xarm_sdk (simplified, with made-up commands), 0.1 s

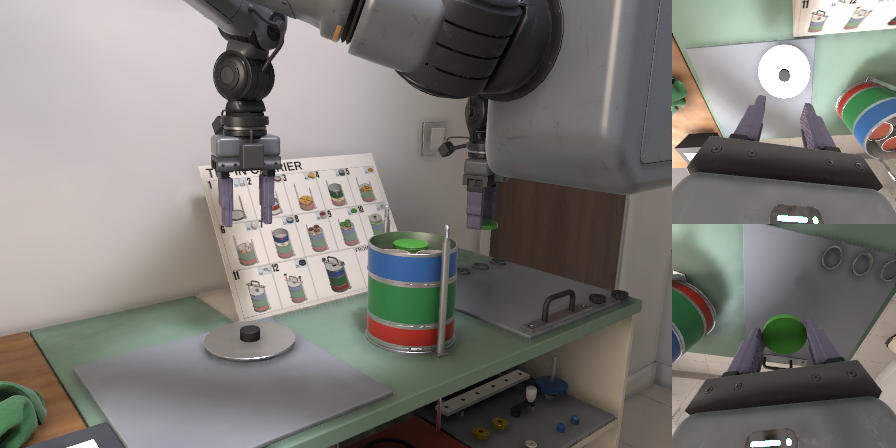R 369 -224 159, 0 0 -100, 35 -94 0, 59. L 419 266 217, 0 0 -100, -25 -97 0, 50. Base. Camera -370 693 414, 78 -59 -23, -60 -80 1
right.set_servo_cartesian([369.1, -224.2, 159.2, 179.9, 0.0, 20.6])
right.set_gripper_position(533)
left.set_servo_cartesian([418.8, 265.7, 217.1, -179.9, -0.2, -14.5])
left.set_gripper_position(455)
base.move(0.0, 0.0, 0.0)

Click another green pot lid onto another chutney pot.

right.set_servo_cartesian([372.0, -180.4, 176.2, 179.9, 0.0, 21.1])
right.set_gripper_position(443)
left.set_servo_cartesian([418.6, 265.9, 216.6, -179.9, -0.2, -14.5])
base.move(0.1, 0.0, 0.0)
